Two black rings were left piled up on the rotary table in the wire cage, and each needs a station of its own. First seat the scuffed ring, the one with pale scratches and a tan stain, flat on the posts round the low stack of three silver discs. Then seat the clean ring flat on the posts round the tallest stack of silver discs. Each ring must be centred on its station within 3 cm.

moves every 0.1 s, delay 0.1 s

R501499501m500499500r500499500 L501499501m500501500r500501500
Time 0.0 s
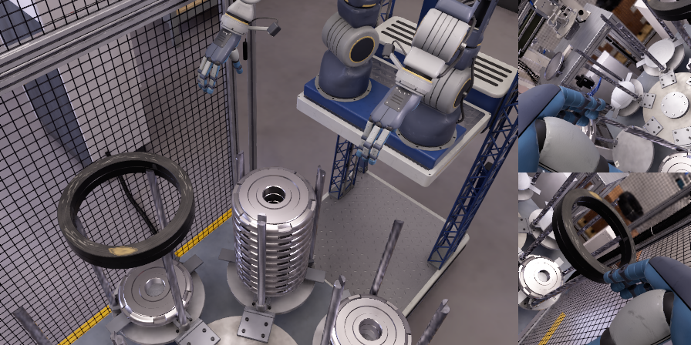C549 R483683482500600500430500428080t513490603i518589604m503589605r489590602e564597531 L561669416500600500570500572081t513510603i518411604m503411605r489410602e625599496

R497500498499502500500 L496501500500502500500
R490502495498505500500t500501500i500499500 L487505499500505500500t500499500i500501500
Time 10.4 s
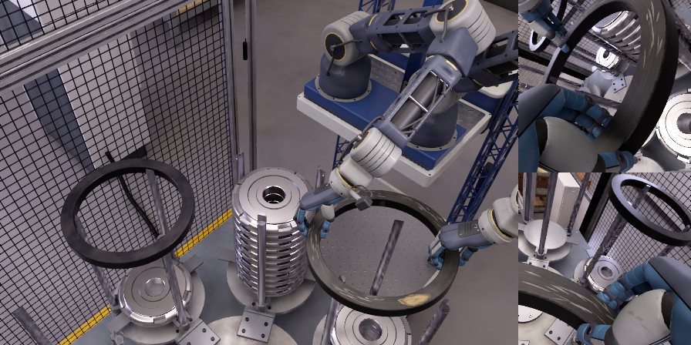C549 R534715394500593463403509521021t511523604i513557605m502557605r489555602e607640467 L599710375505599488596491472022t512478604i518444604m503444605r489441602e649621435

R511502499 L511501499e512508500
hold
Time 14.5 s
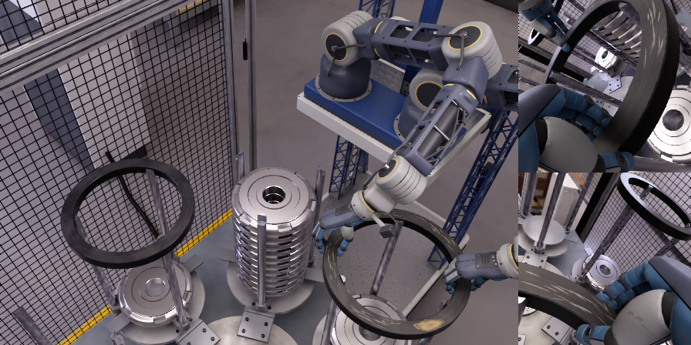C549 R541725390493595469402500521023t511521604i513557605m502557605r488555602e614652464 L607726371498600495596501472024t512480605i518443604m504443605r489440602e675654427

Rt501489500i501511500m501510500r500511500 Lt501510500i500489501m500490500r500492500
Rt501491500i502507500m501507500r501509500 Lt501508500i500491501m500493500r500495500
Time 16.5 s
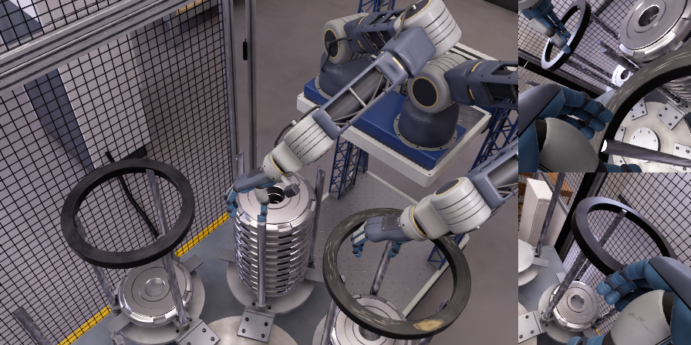C549 R494710403493595470403500523048t512509605i517570605m503570605r489570602e584635459 L559711383499600497595500470048t513491604i517430605m504430605r489430602e648639416

R446498517500501500500 L446498515500501500500
R446498517i500501500m500501500 L446498515500501500500t500501500i500499500r500499500
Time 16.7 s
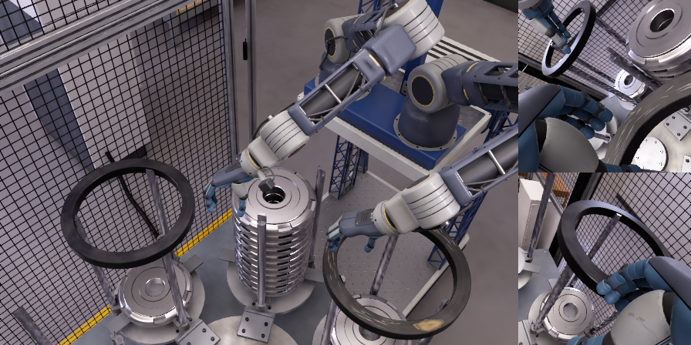C549 R483710407493595470403500524049t512509605i517570605m503570605r489571602e575634458 L547710386499600498595500469049t513492604i517430605m504430605r489429602e639638413

R446498516 L446498515
R447498516499501500500t500499500r500501500 L446498515500501500500m500499500
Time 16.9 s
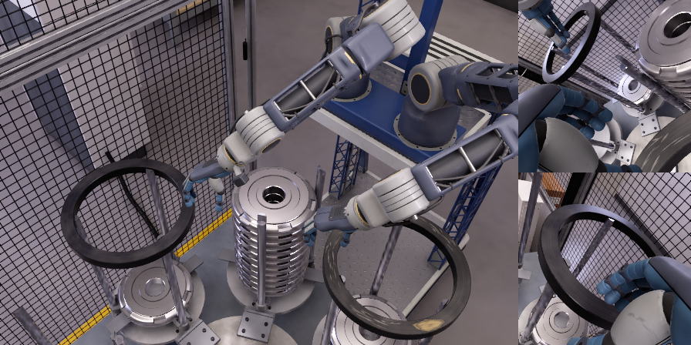C549 R471710410493595471403500525049t512508605i517570605m503570605r489571602e565633458 L536710389499600498595500468050t513492604i517430605m504430605r489429602e629637410

R447498517 L446497515
R447498517i500501500m500501500 L446498515501501500500t500501500i500499500r500499500
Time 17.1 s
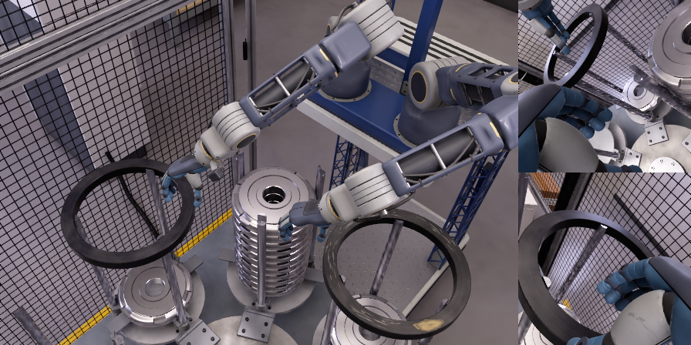C549 R460709413493595470403500525050t512508605i517571605m503571605r489571602e555634458 L524710392500600498595500468051t513492604i517429605m504429605r489428602e619637409

R447498517500501501500 L446498515
R447498517t500499500r500501500 L446498515m500499500
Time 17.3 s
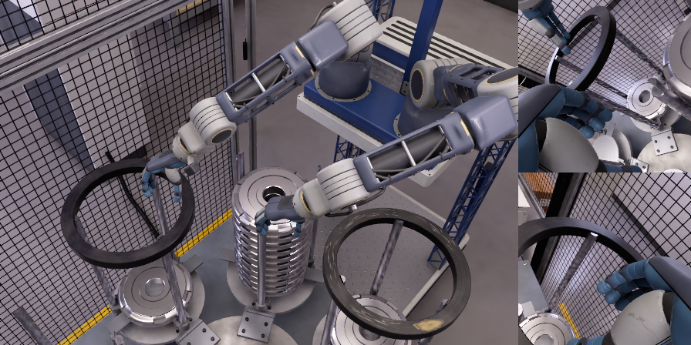C549 R448709416492595470403500525051t512508605i517571605m503571605r489572602e545635459 L512710394500600499594500467051t513492604i517429605m504429605r489428602e609637408

R447498516500501500500 L446498515
R446498516m501501500 L447498514500501500500t500501500i500499500
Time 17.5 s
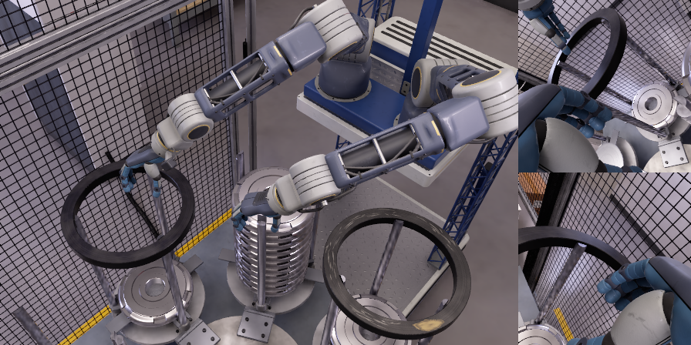C549 R437709420492595471403500526052t512507605i517572605m503572605r489572602e536637461 L501710397500600499594500467052t513493604i517428605m504429605r489428602e599639408

R447499516499501500500 L447499514e452519505
R448499517 L447499514
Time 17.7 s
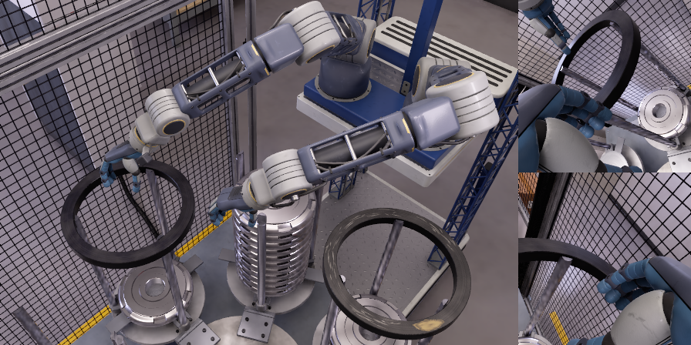C549 R425709423492595471404500527052t512507605i517572605m503572605r489573602e526641463 L489709400500600500594500466053t513493604i517428605m504428605r489428602e588641409

R452501515 L451501514500501501500
R456503514 L456503513
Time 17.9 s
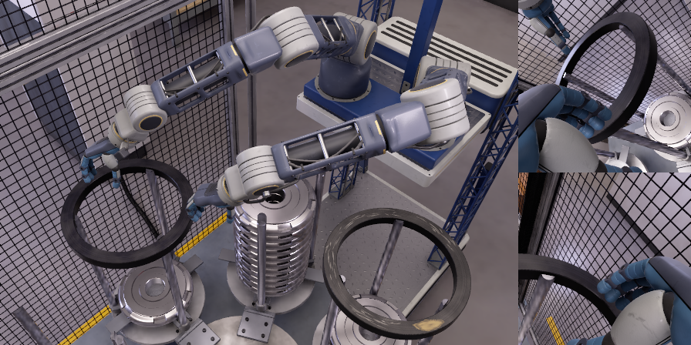C549 R414709426492595470404500528052t512507605i517572605m504572605r489573602e516645466 L477710403500600500594500466053t513493604i517428605m504428605r489428602e578646411

R466504511 L466505510500500500500
R477504508 L476504507
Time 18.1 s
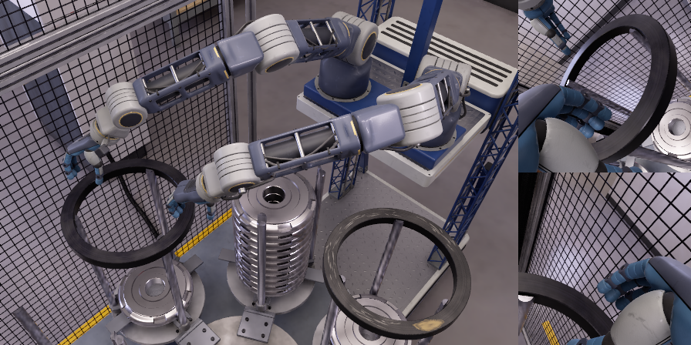C549 R404710429492595470404500527053t512507605i517572605m504572605r489573602e508652469 L468710406500600500594500465053t513494604i517427605m504428605r489428602e569650414

R489501504 L488501503
L497500502
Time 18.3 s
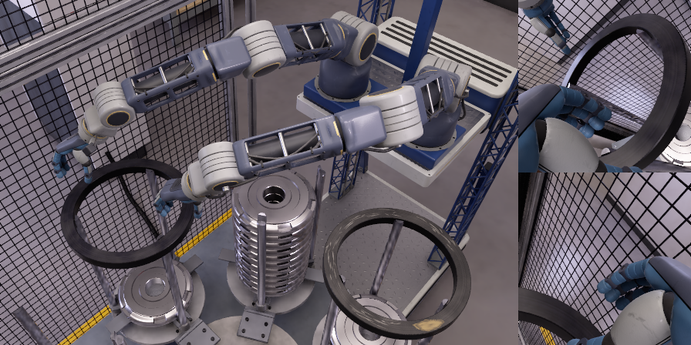C549 R398711431492595470404500527053t512507605i517572605m504572605r489573602e502656472 L462711407500600500594500465053t513494604i517427605m504428605r489428602e563653416

hold
hold
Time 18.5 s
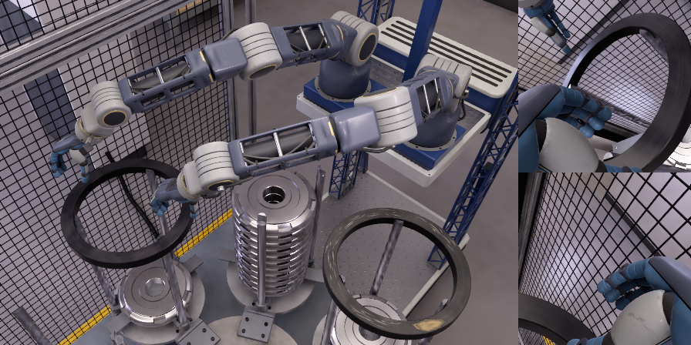C549 R397711431492595470404500527053t512507605i517572605m504572605r489573602e501657473 L461712407500600500594500465053t513494604i517427605m504428605r489428602e562654416

R501499501
hold
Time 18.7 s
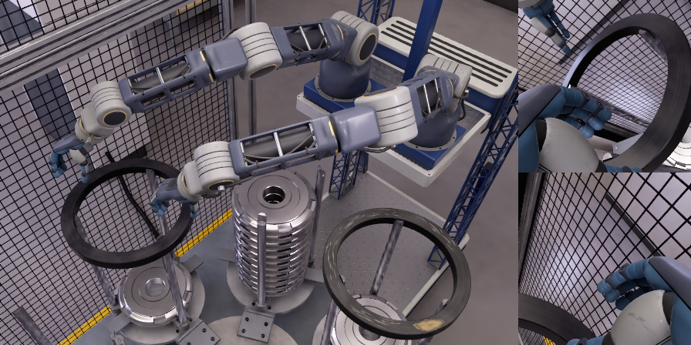C549 R397711431492595470404500527053t512507605i517572605m504572605r489573602e501657473 L461712407500600500594500465053t513494604i517427605m504428605r489428602e562653416

hold
R502499499 L502498499
R503499499
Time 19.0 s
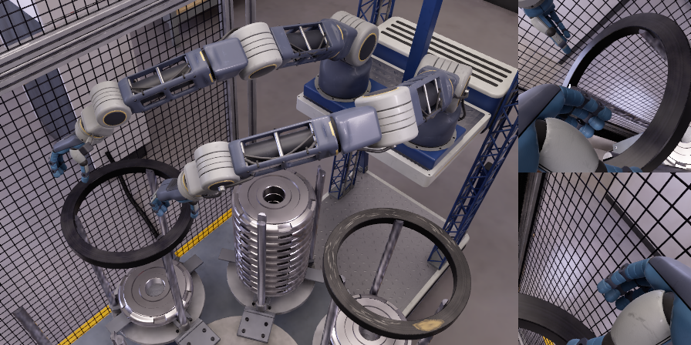C549 R397711431492595470404500527053t512507605i517572605m504572605r489573602e501657473 L461712407500600500594500465053t513494604i517427605m504428605r489428602e562653416

L502499500
hold
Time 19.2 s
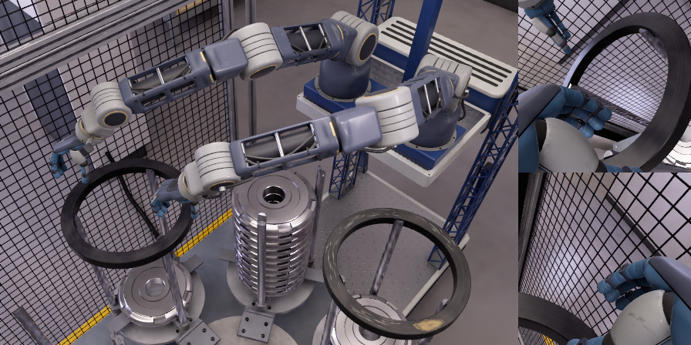C549 R398711431492595470404500527053t512507605i517572605m504572605r489573602e502657472 L461712407500600500594500466053t513494604i517427605m504428605r489428602e562653416

hold
R501509501t500501500i500499500r500499500 L501509501t500498500i500501500r500501500
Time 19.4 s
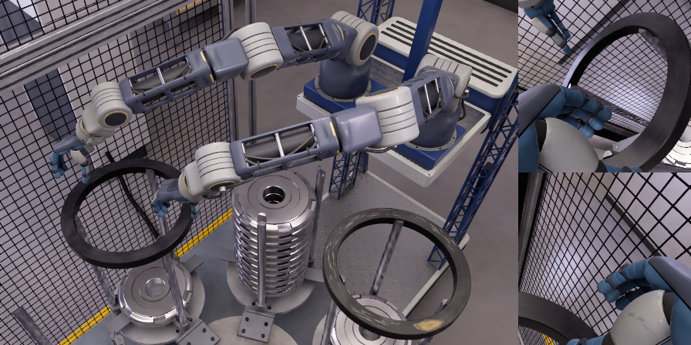C549 R398711431491595470404500527053t512507605i517572605m504572605r489573602e502657472 L461712407500600500594500465053t513494604i517427605m504428605r489428602e562653416

R501519501t501507500i500495500m500498500r500496500 L501519501t500499500r500503500
R501525500t500503500i500497500m500496500 L501525501t501489500i500506500m500503500
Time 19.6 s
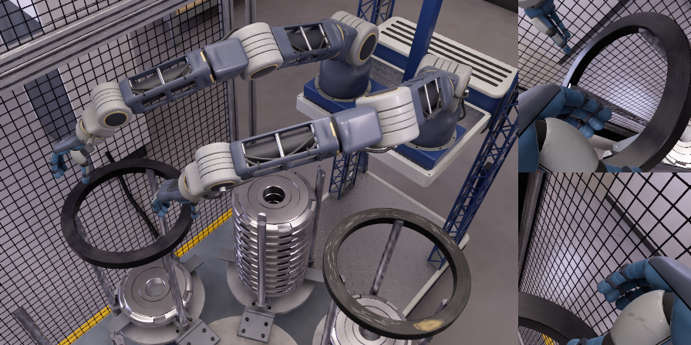C549 R398712431491595470404500527052t512507605i517572605m504572605r489573602e502657472 L461713407500600500594500466053t513493604i517427605m504428605r489428602e562654416

R501523500t501511499i500494500m500496499r500494500 L501524501t500495500i500505500m500505500r500504500
R502521501t500502500i500497500m500496500r500496500 L501521501t500496500i500505500r500504500
